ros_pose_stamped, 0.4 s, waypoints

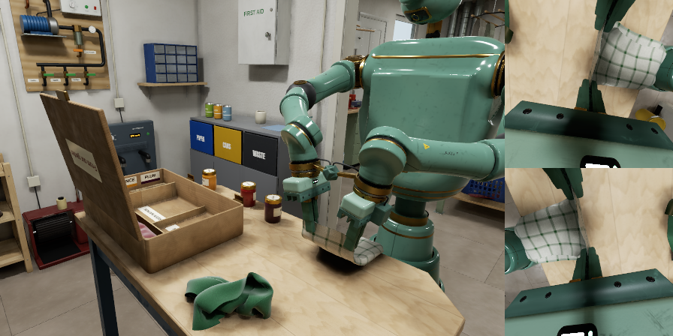R 570 -6 92, -1 21 -98, 100 0 -1, 2. L 570 96 93, -1 -21 -98, -100 0 1, 2. Base. Camera 1127 390 438, -65 -70 -30, -73 68 1
right_pose: {position: {x: 0.5697, y: -0.0057, z: 0.0923}, orientation: {x: -0.702, y: -0.704, z: -0.070, w: 0.079}}
right_gripper: {position: 0.0023}
left_pose: {position: {x: 0.5698, y: 0.0957, z: 0.0929}, orientation: {x: 0.703, y: -0.703, z: 0.072, w: 0.078}}
left_gripper: {position: 0.0022}
base: {forward: 0.0000, left: 0.0000, turn_left: 0.000}

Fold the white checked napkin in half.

right_pose: {position: {x: 0.5902, y: -0.0054, z: 0.0711}, orientation: {x: -0.703, y: -0.704, z: -0.072, w: 0.076}}
right_gripper: {position: 0.0000}
left_pose: {position: {x: 0.5906, y: 0.0956, z: 0.0716}, orientation: {x: 0.704, y: -0.703, z: 0.073, w: 0.075}}
left_gripper: {position: 0.0009}
base: {forward: -0.0001, left: 0.0000, turn_left: 0.000}
